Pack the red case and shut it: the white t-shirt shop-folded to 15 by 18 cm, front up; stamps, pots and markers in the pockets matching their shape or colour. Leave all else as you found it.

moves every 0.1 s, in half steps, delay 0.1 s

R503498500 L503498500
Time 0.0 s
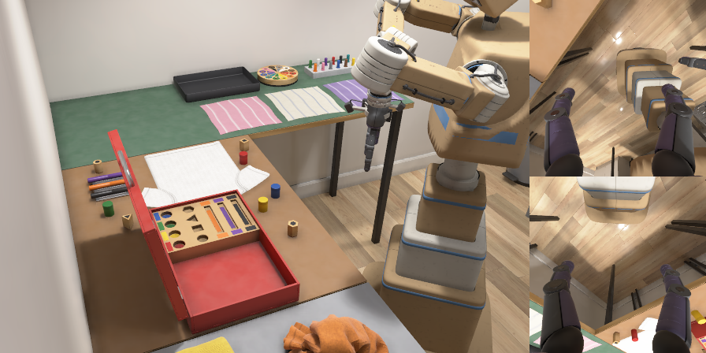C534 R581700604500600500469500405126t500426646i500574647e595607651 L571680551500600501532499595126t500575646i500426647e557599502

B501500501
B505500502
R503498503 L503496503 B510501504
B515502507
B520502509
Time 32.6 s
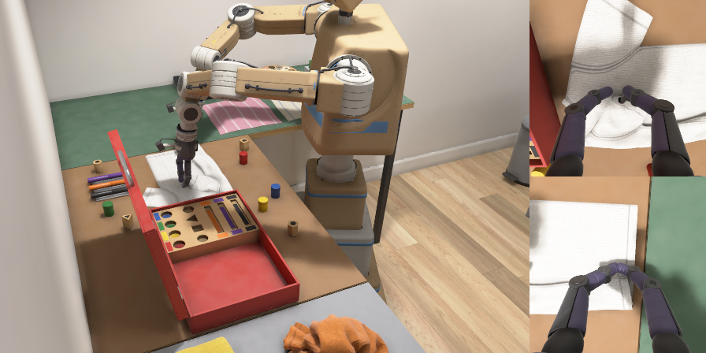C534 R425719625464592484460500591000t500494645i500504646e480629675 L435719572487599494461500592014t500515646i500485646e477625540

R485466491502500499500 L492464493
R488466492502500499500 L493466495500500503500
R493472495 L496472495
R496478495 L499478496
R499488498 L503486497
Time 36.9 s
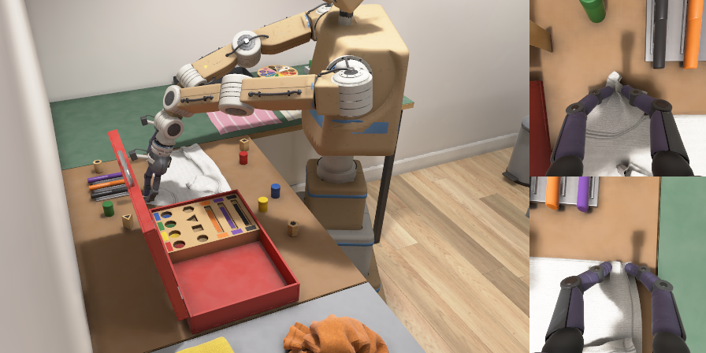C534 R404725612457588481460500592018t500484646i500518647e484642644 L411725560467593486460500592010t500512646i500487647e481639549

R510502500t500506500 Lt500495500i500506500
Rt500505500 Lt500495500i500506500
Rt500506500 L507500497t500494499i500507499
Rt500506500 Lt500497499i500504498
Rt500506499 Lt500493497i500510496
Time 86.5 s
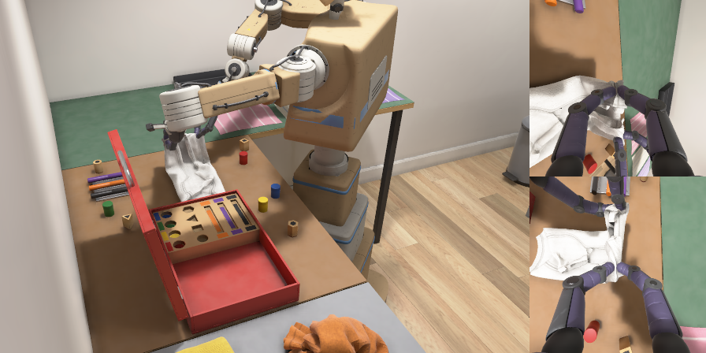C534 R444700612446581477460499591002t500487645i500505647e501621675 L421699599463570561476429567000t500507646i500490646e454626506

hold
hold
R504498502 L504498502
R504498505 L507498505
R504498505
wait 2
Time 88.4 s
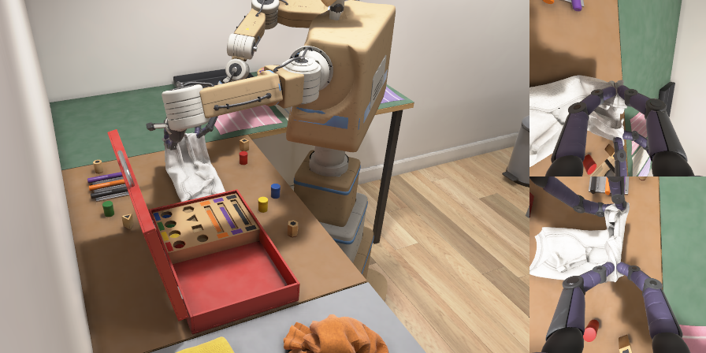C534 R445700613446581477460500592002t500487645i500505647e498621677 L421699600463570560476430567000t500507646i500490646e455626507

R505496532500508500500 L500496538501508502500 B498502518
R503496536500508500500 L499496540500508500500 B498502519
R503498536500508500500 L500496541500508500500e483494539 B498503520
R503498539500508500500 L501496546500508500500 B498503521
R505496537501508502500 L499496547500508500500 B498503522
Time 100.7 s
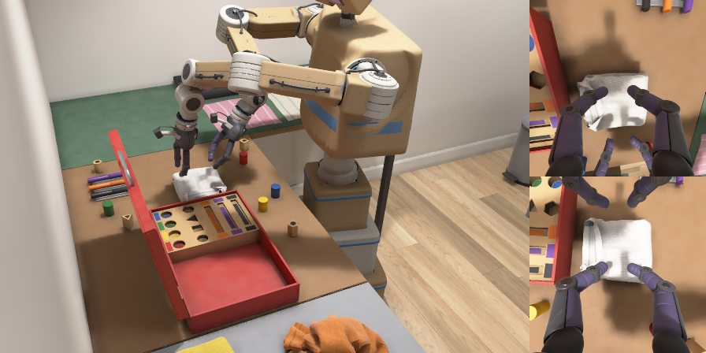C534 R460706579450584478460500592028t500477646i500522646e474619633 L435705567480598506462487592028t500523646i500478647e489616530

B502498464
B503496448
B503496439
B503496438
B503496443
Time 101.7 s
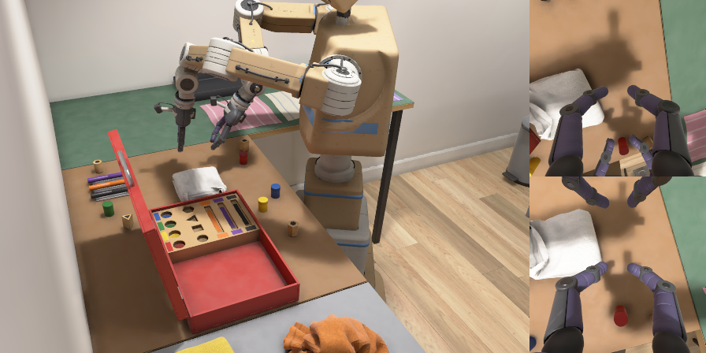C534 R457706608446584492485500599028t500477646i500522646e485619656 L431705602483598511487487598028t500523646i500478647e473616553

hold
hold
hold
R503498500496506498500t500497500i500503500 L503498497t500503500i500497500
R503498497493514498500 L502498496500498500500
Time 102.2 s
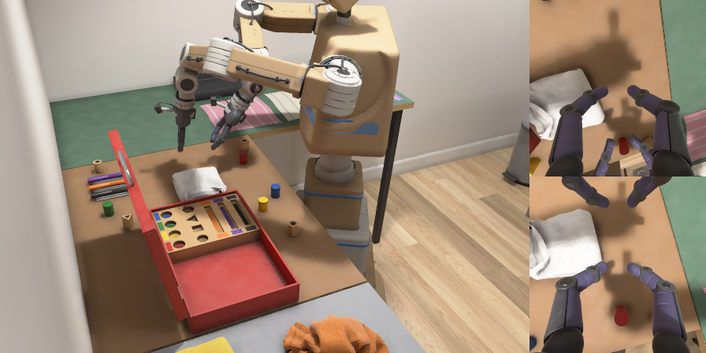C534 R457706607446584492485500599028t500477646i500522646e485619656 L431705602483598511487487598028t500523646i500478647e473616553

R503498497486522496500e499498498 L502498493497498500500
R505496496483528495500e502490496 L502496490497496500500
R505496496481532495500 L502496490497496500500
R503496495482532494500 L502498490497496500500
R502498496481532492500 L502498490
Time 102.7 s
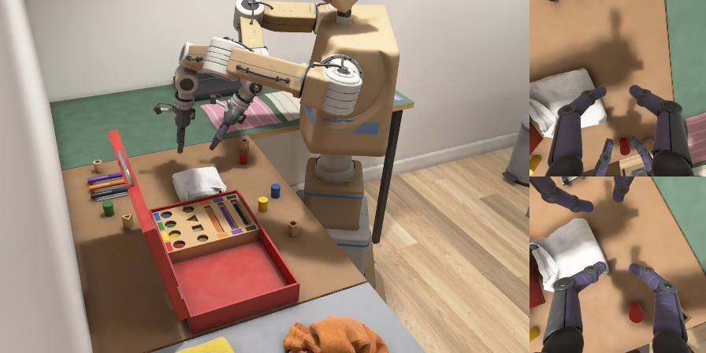C534 R458706606448585493508514599034t500474646i500525646e485618655 L431705600483598509485488598034t500526646i500475647e473616553

R503498497482530494500 L502496490497496500500
R505498496481532495500e500504503 L502496490497496500500
R506498495481532495500e502494499 L502498490497496500500
R505498496482532494500e502490496 L502498490
R505498496482530494500 L502496490497496500500
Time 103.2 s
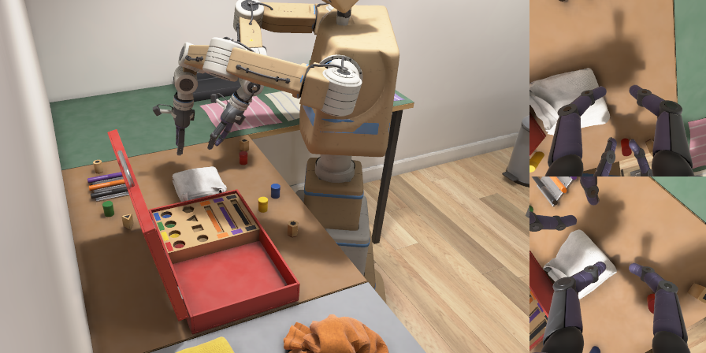C534 R458706605451587492536529589034t500474646i500525646e485619655 L430705598483598506482491598034t500526646i500475647e473616553

R505498496481532492500 L502498490
R503496497479532494500 L502496490497496500500
R502498496481532495500 L504498492496496498500
R503498495482530494500 L504498492
R503498495482530494500 L504498492497498500500
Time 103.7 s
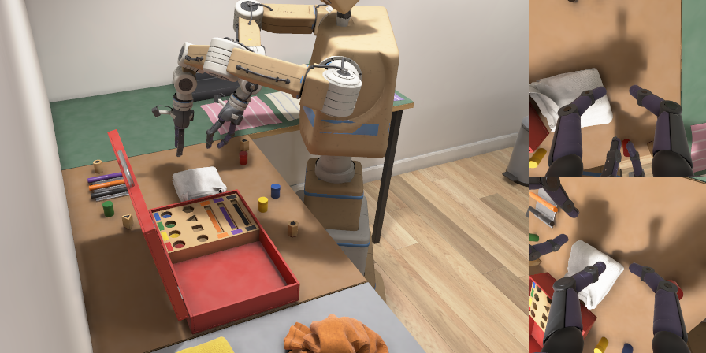C534 R459707604453588491561539569034t500474646i500525646e485621656 L430705596484599503479493597034t500526646i500475647e474616553

R505498496482532494500e498498501 L504498489497496500500
R505498496481532495500e501488502 L504498492497496500500
R505496496481532495500 L504498492497496500500
R504498499482532494500 L504500492497496500500
R503498497481532492500 L504498492497496500500
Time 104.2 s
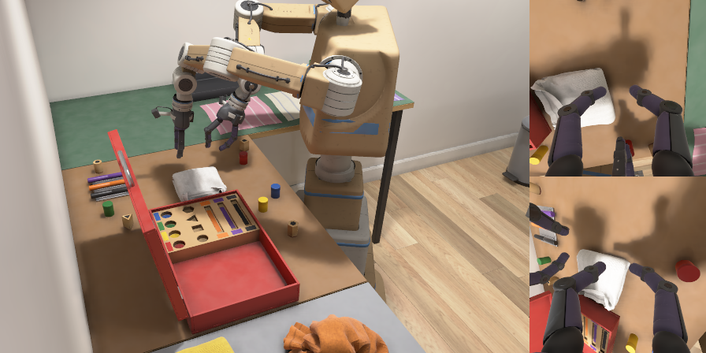C534 R459707602455589489579545541034t500474646i500525646e485620657 L430705593484599501475496597034t500526646i500475647e474616553

R503500497482532494500 L504500492
R505500496482532494500 L502498493497498500500
R505498493484532493500 L502498490497496500500
R503498495484532493500e499494498 L504498492497496500500
R503500495485534494500 L505500491497496500500
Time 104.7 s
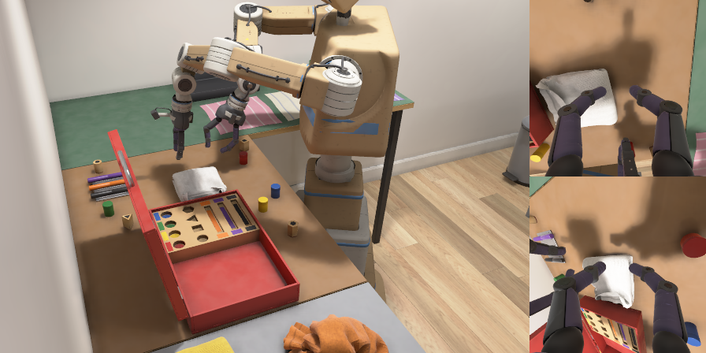C534 R460707601458590488590543509034t500474646i500525646e484623658 L430706591485599498473498596034t500526646i500475647e474617554

R502500496487532493500e501496494 L504500492497496500500
R501500494485534491500 L504500492
R498498494485532494500 L505498493497498500500
R499500493485534494500 L505498491497496500500
R499502496487534493500 L505498493497496500500
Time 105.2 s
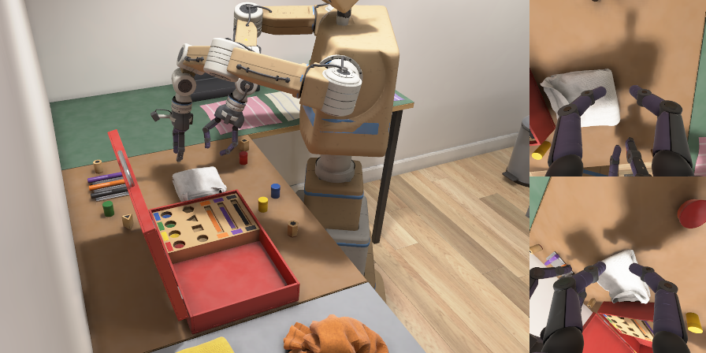C534 R459708600460591488590537477034t500474646i500525646e485623657 L430706590485599495470500595034t500526646i500475647e474617554

R499502496485534491500 L504500492499496498500
R499502493484532493500 L504500492500496500500
R498502494485532494500 L505502491500496500500
R497504493485532494500 L505502493498496501500
R497502493484534493500 L505504493500496503500
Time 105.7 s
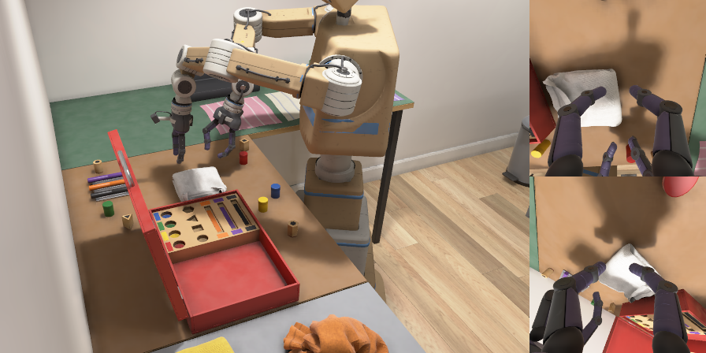C534 R458709598462592488580526447034t500474646i500525646e485627656 L431707588486599494466501594034t500526646i500475647e474617553

R497502493484534493500 L505506493501496502500
R497502493487534493500 L505508493500496500500
R497504493487532493500 L504506492500496500500
R498504494485532494500 L505506493501496502500
R496502495485532494500 L505506493501496502500
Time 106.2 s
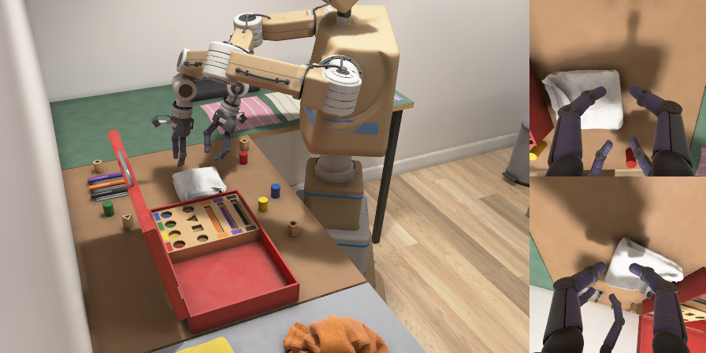C534 R456710596465593487562512422034t500474646i500525646e485630656 L431709586485599494463500593034t500526646i500475647e473619552

R498502494485530494500 L506508495
R498504494488528494500 L506506495498496501500
R499502496491520495500 L505504496
R500500497493512498500 L505500496
R502504499496508498500 L503504497
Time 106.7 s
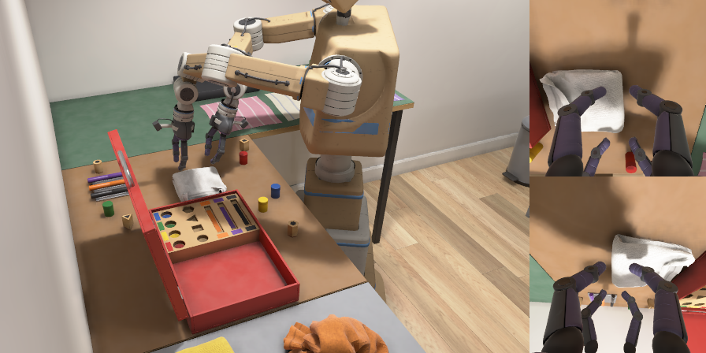C534 R455712595466593485543501409034t500474646i500525646e485634656 L431711585484599493461500592034t500526646i500475647e472620551

R502510499 L503508497
R502518499500500500500 L503518497
R502522499 L502522499
R502526499 L502526499
R502524499 L500524497501500502500
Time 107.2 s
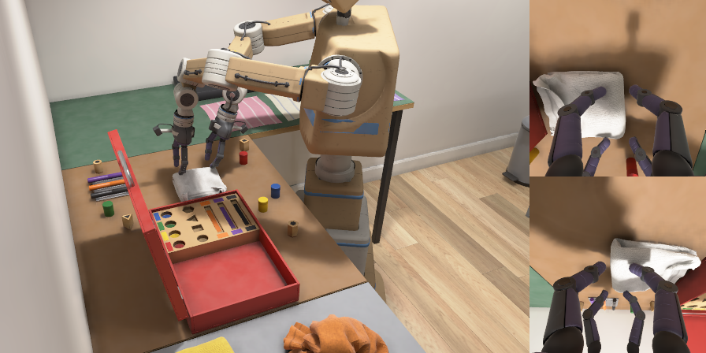C534 R455716594466593485540499409034t500474646i500525646e486637656 L431716585485599493460500592034t500526646i500475647e472623551

R502524499 L501526494
R502526499 L501524494
R502522499 L503522497
R500518500 L503518500
R503512500 L503512500
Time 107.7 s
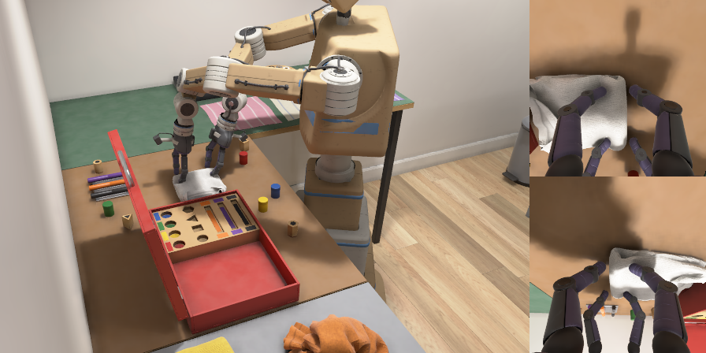C534 R455723594466593485541500409034t500474646i500525646e487641655 L431723584484599493460500592034t500526646i500475646e472627551

R503508500 L503508500
Ri500501501 L502506499
Ri500502501
R501502502 Li500498502
hold
Rt500505500i500497501 Lt500495500i500502502
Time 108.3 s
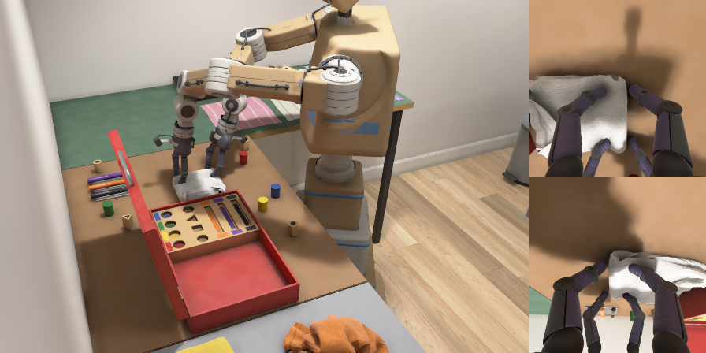C534 R455724593466593484541499409033t500474646i500524646e487642655 L431724584484598493460500592033t500526646i500476646e473629553

R501504502 L504506499i500503501
R503506500t500505500i500497501 L503508497t500495500i500504501
Rt500505500i500496501 L503508497t500495500i500504501
R501506502t500505500 Lt500495500i500498501
Rt500506500i500500501 L503508500t500495500
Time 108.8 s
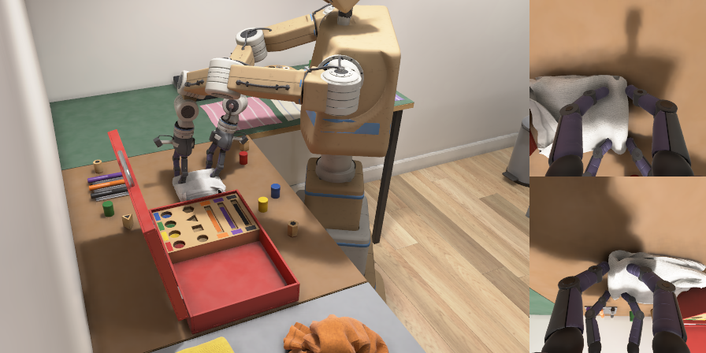C534 R455724593466593483541499409023t500481646i500521646e487642655 L431724583484598492460501592023t500518646i500479646e473629552

R500506503t500506500i500502501 Lt500495500
R501506502t500506500 Lt500495500
Rt500506500 Lt500495500i500497502
Rt500506500 L503508497t500495500
R503506500t500506500 Lt500495500
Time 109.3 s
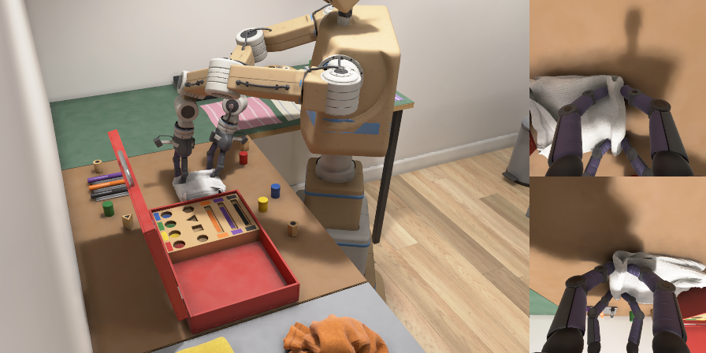C534 R455724593466593484541499409015t500489647i500521646e487642654 L431724583484598492460501592017t500511646i500478645e473629552

Rt500506499 L505506496t500494500
Rt500507499 Lt500494499
Rt500503499i500500501 Lt500493499
Rt500506497i500495499 Lt500496498i500499501
Rt500509495i500490497 Lt500494497i500504500
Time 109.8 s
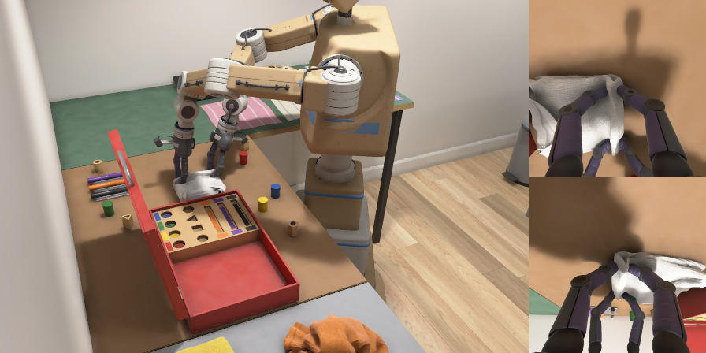C534 R455724593466593484541499409011t500494647i500521646e487642654 L431724583484598493460500592011t500506647i500478645e472629551

Rt500510495i500488497 Lt500491495i500510498
R503504500i500489498
R503504500
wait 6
Rt500513494i500483495 Lt500489495i500515496
Rt500518490i500475490 Lt500484491i500523492
Lt500484491i500523491
R503502500i500476490
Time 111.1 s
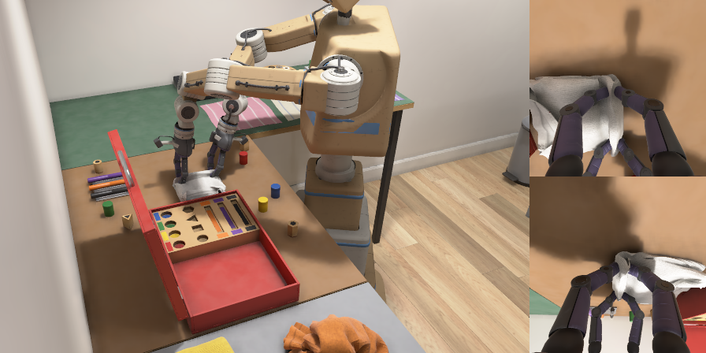C534 R455725592466593484541499409004t500497645i500517645e487642654 L431724583484598493460500592003t500501644i500482644e472629551

R503492500503500500500t500518490i500476490 L504494499
R504480502504500502500 L504480499503500500500
R503460500504500502500 L503462500504500502500
R504444499505500503500 L504446499507500502500t500484491i500522492
R504438499507498502500e494450487 L506436501508498504500
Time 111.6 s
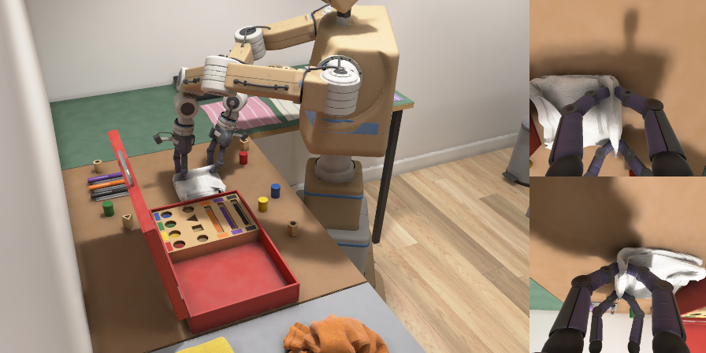C534 R455719593465593486541501409003t500497645i500517645e487640653 L431719583483598495461498592002t500501644i500483644e472626549

R503438500508496504500e496444483 L506436498508494504500i500522491
R501438504508494504500e497436487 L506440498508494504500t500483490i500522491
R501436504508494504500e500434487 L503438497508492504500
R504440505508494504500e503434485 L506440498507492502500
R504438505509494505500e507436487 L504436499507494502500
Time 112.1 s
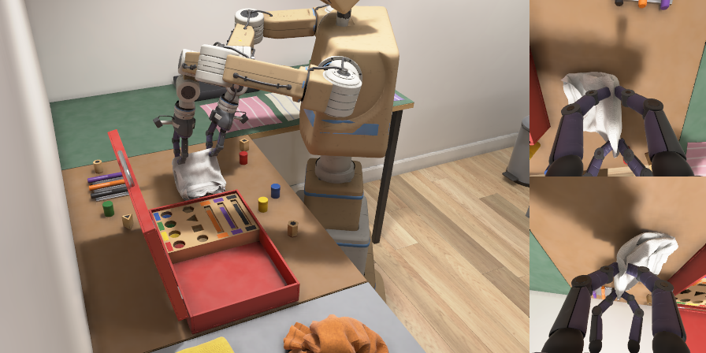C534 R455704593463592490544509411003t500497645i500517644e486626650 L432704583480598501456490589002t500502645i500483644e470615539

R505440506511492504500e510438487 L507440499508494504500
R504442505510492502500e513440487 L509440498508492504500
R503442507509490505500e515436493 L507440499509488505500
R503446510511486507500e516440497 L507446502509486505500i500522491
R502446519511484507500e518436506 L508448507511484507500
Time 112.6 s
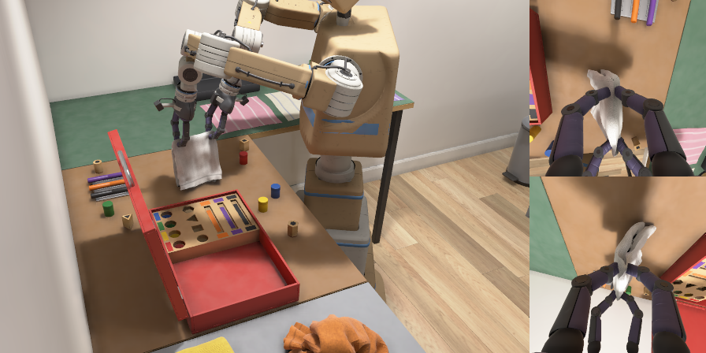C534 R455689594459591495551518416003t500497645i500517644e488609647 L433689582475597507450481584002t500502645i500483644e471606532

R502450524511484507500e517440512 L509450511509482508500e511470491
R500452528511482507500e515452519 L510452515509482508500e513464500
R500454528511482507500 L509454518509482508500e513468503
R498458530511482507500 L511456517511482507500
R497458531510482510500 L508454514511482507500
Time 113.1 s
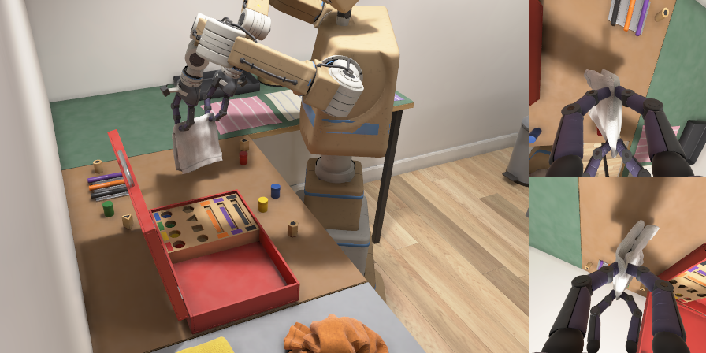C534 R455677601454589497561529427002t500497645i500516644e493595651 L434677585467594511439470574002t500502645i500483644e474598529

R495458529509480508500 L509458511509482508500e512474506
R497460528508480507500 L510460512506480508500e517466515
R499462527506480508500 L513462513505480506500e517468517
R497462525506480508500 L513462513505480506500e518470519
R498468522505482506500 L509468511505482506500e517474517
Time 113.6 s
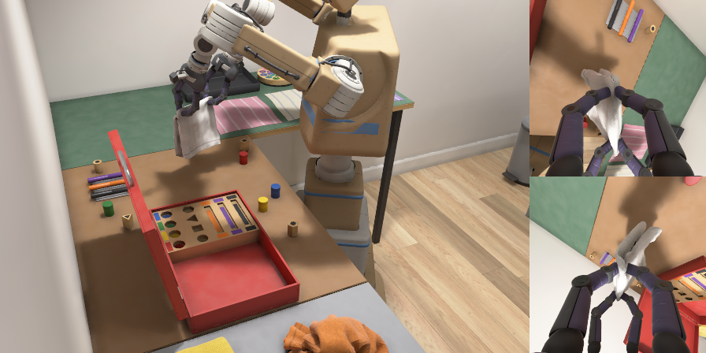C534 R453667608448585494571539441002t500498645i500516644e495587659 L436667588459591511430461560002t500502645i500484644e477590531

R498472520505486506500 L508474509505484506500e515478519
R497478515504488505500 L509480508504488505500
R499486508503492503500 L509486505503492503500
R501492504 L505490503
hold
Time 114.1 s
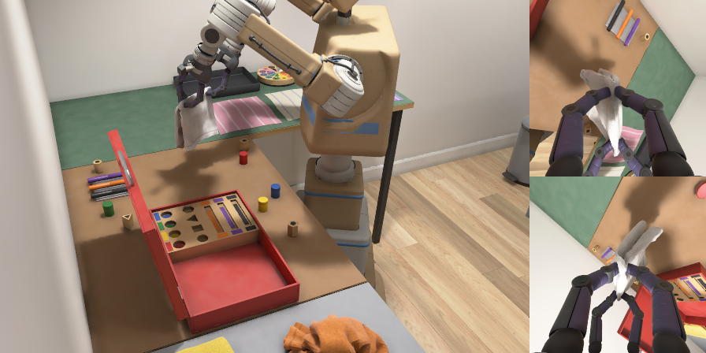C534 R452662611445583491575544450002t500498645i500517644e497584666 L437662590454589510425456550002t500502645i500484644e481585534

hold
hold
hold
hold
hold
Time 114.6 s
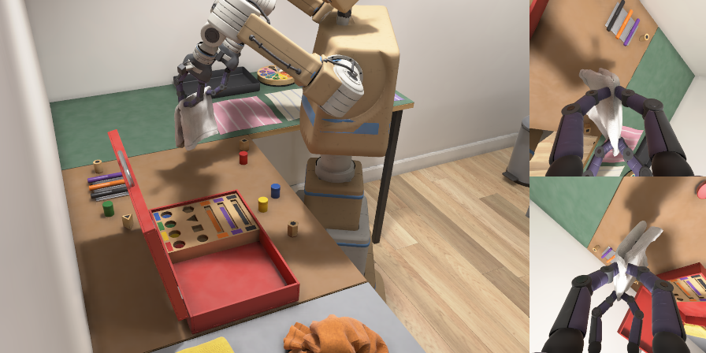C534 R452662612445583491575544450002t500498645i500517644e497584667 L437661591455589510425456550002t500502645i500484644e481585534

hold
hold
hold
hold
hold
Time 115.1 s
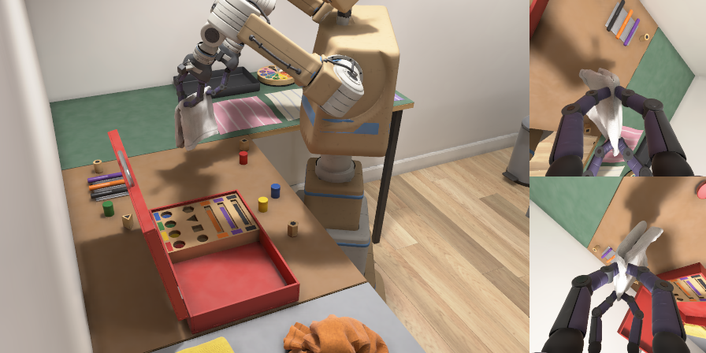C534 R452662612445583491575544450002t500498645i500517644e497584667 L437661591455589510425456550002t500502645i500484644e481585534

hold
R503496500500498500500
hold
B500500505
B500501514
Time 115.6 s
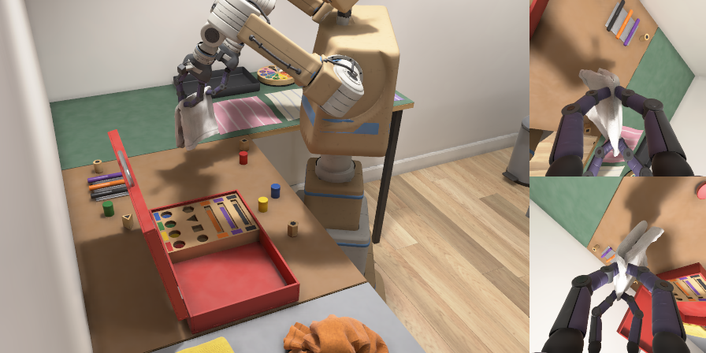C534 R452662611446583490576544451002t500498645i500517645e497584667 L437661590455589509425456550002t500502645i500484644e481585534

B500501525
B500502535
B500502545
B499503553
B499503562
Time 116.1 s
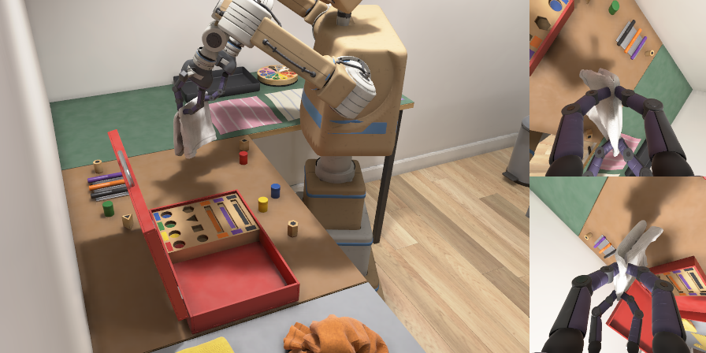C534 R451662598447583484581543460002t500498645i500517645e490584660 L439661576454589504420456541002t500502645i500484644e487585527

B500504567
B500504574
Ri500476489 B499504578
R503498500t500517490 B499504583
B499505584
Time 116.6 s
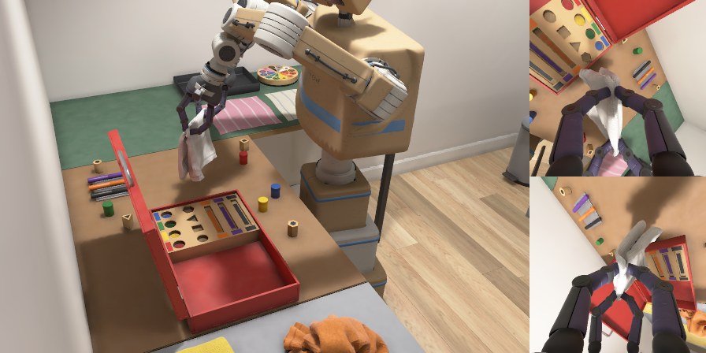C534 R454662570453583471588543482002t500498645i500517645e477584640 L448661545454589492412456519002t500502645i500484644e507585510

B499505585
B499505586
B500504585
B500504581
B499504575
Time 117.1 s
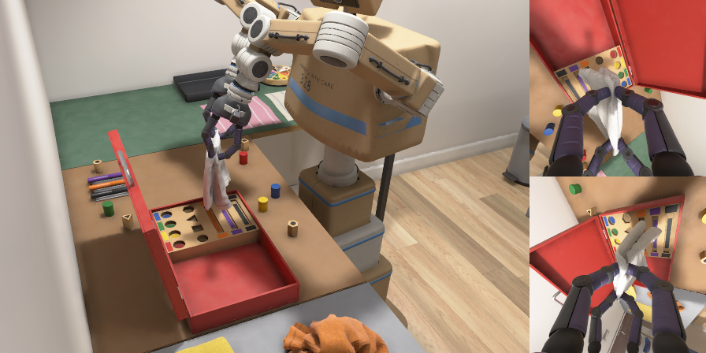C534 R466662538464583459590544509002t500498645i500517645e467584612 L468661512458589479410456492002t500501645i500483644e535585497

B499504571
B500503563
B500503557
B499503548
B499502539
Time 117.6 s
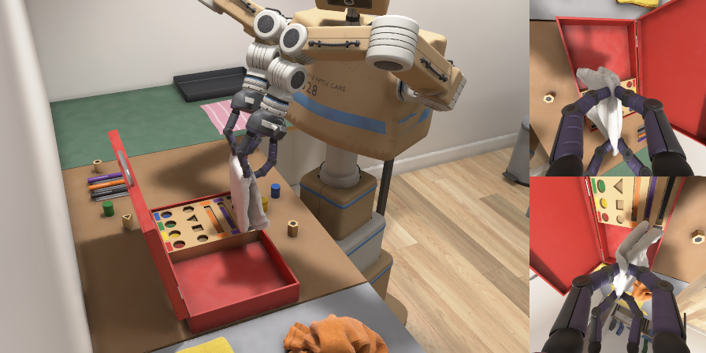C534 R482662517474583451585544530002t500498645i500517645e466584589 L490661493465589470415456471002t500501645i500483644e559585493

B500501530
B500501519
hold
hold
hold
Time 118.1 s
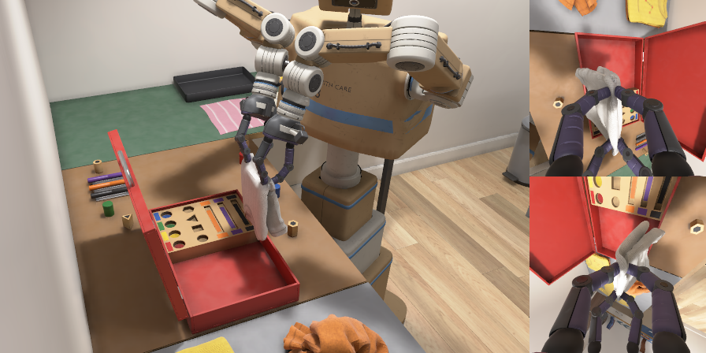C534 R489662511478583449582544536002t500499645i500517645e467584579 L498661488467589467417456465002t500501645i500483644e569585493

B500500500
hold
hold
hold
hold
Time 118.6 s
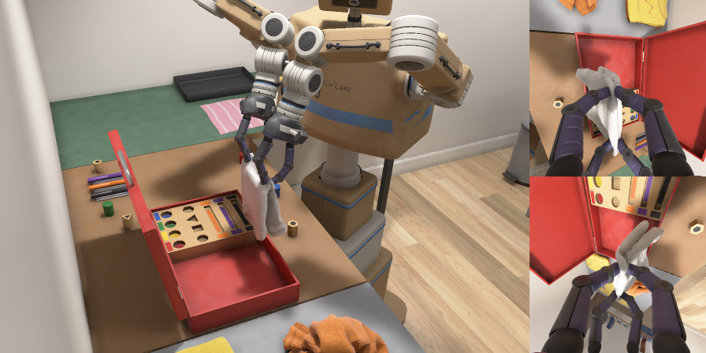C534 R489662511478583449582544536002t500499645i500517645e467584579 L498661488467589467417456465002t500501645i500483644e569585493

hold
hold
hold
hold
hold
